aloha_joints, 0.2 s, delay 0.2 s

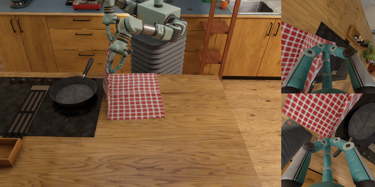R joints 120 0 -91 62 -97 107 -112, 528 99 299, 11 23 -97, 79 -61 -5, 0, tips 0 -3 146, 4 6 146, -8 1 147. L joints 109 34 -86 53 -133 91 14, 750 363 298, 63 13 -76, 70 31 64, 0, tips 0 5 146, 5 -3 148, -4 -8 146. Torso joints 368. Camera 1378 1223 980, -55 -57 -62, -72 69 1
[1.907, 0.589, -1.503, 0.928, -2.327, 1.586, 0.237, 0.00, 0.000, 0.005, 0.146, 0.005, -0.003, 0.148, -0.004, -0.008, 0.146, 2.095, 0.003, -1.584, 1.083, -1.699, 1.868, -1.947, 0.00, 0.000, -0.003, 0.146, 0.004, 0.006, 0.146, -0.008, 0.001, 0.147, 0.368]

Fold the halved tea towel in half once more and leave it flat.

[1.879, 0.710, -1.545, 1.028, -2.270, 1.692, 0.167, 0.36, 0.000, -0.027, 0.121, -0.034, 0.020, 0.105, 0.030, 0.018, 0.108, 1.994, -0.020, -1.529, 1.252, -1.710, 1.785, -1.725, 0.36, 0.000, 0.029, 0.120, -0.032, -0.019, 0.107, 0.031, -0.017, 0.108, 0.367]
